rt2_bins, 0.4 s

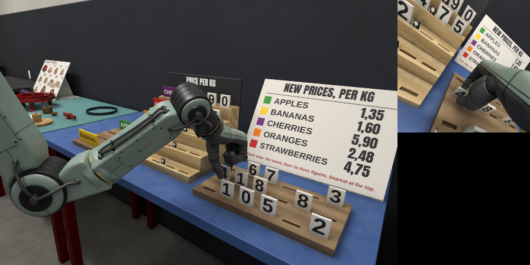R 629 -151 51, 15 3 -99, 97 19 15, 6, tips 20 38 149, 21 74 151, 8 52 89, -14 48 80. Base. Camera 189 -633 369, 56 77 -31, 81 -58 2

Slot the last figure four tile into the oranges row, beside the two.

0 127 127 126 128 128 128 255 128 135 128 130 119 128 128 128 128 128 128 128 128 128 128
